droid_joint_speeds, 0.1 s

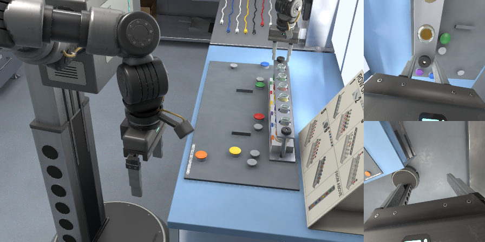R joints -18 125 19 117 -71 27 133, 394 -487 319, 0 0 -100, 0 -100 0, 110. L joints 104 44 -131 73 -63 18 -151, 580 476 124, 0 0 -100, -100 2 0, 43. Torso joints 812. Base. Camera 651 -1112 915, -23 78 -58, 96 28 0

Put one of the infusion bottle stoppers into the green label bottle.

[0.00, 0.00, 0.00, 0.00, 0.00, 0.00, 0.00, 0.00, 0.07, 0.02, 0.00, 0.05, -0.05, 0.00, 0.01, 0.61, 0.001, 0.000, 0.000, 0.00]
